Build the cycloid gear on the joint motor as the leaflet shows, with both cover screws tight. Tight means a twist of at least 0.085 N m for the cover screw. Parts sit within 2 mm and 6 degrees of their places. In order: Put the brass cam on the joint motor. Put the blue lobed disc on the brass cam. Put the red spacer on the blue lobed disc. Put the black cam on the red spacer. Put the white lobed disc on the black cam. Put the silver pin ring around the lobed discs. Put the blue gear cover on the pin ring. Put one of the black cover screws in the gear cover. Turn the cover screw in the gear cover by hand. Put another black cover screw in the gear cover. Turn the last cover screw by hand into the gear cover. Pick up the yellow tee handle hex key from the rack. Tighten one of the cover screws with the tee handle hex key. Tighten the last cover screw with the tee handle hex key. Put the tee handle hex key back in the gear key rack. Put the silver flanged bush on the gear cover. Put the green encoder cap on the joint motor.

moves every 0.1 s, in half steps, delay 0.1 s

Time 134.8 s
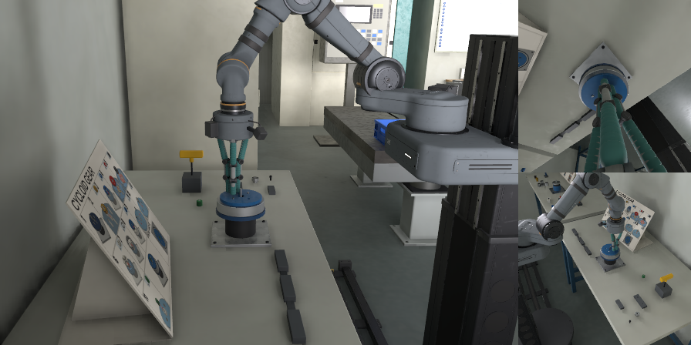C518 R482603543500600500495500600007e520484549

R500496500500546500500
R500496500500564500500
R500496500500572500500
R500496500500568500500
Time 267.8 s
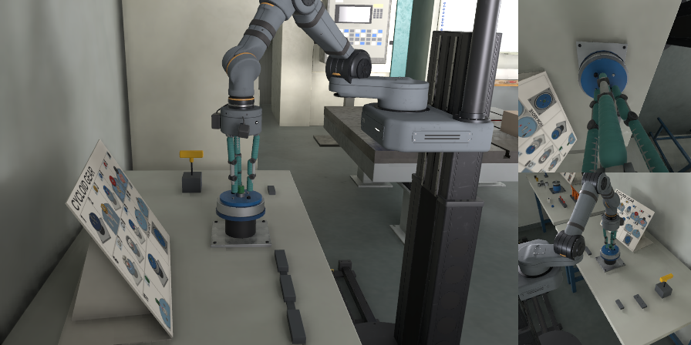C518 R487598539500600500567500574030e520484566

R502466499500500500540
R506460508500500500540
R511452517500500500540
R517444525500500500540
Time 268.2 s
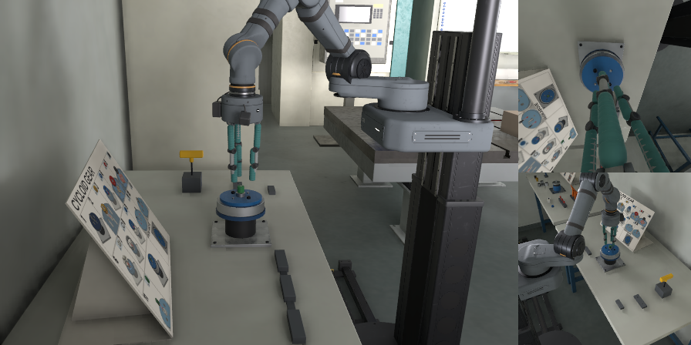C518 R488591540500600499567501574043e523480568

R523438529500500500540
R527436532502500499540
R527436534502500499540
R526436535501500497540
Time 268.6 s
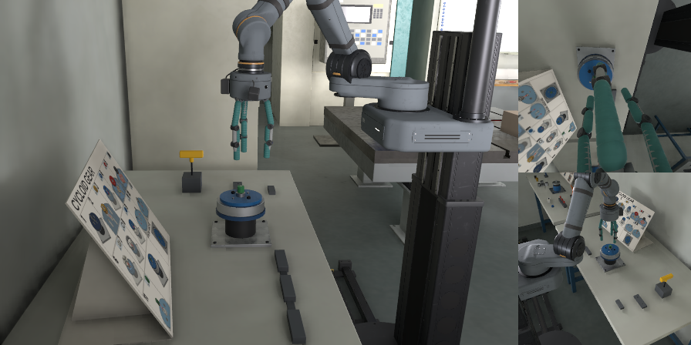C518 R493577546499600499567501574079e531471576

R523436534501500497540
R519444529501500497536
R517458519
R510478509
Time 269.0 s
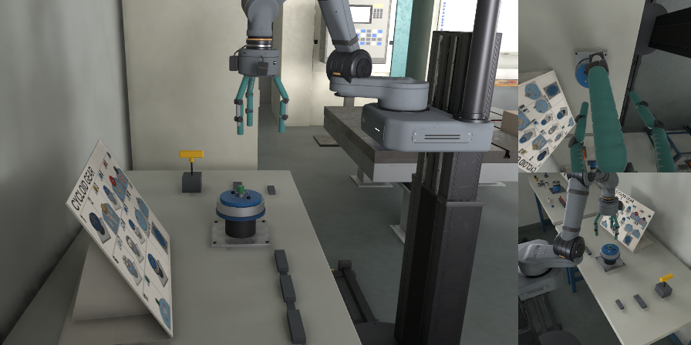C518 R498564553500600499567501574114e539465585

R503494503
hold
hold
hold
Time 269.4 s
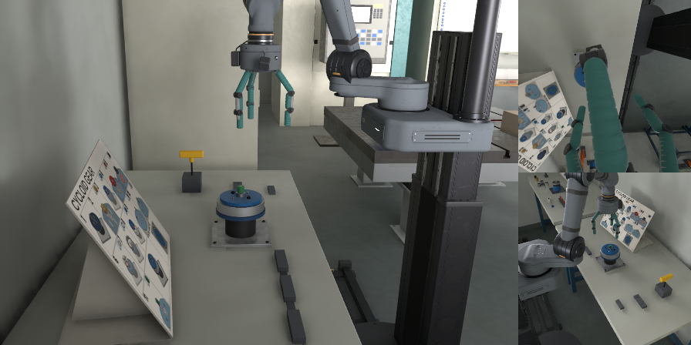C518 R499563553500600499567500575128e541464586

hold
hold
hold
hold
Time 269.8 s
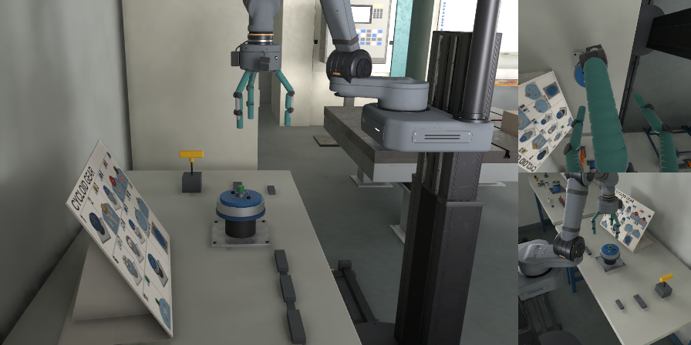C518 R499563553500600500567500575128e541464586

hold
hold
hold
hold
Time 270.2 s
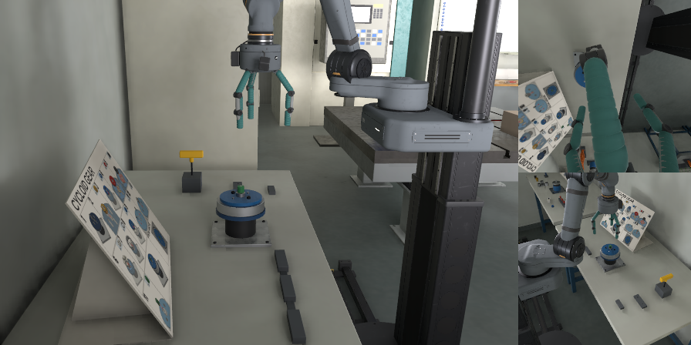C518 R499563553500600500567500575128e541464586

done
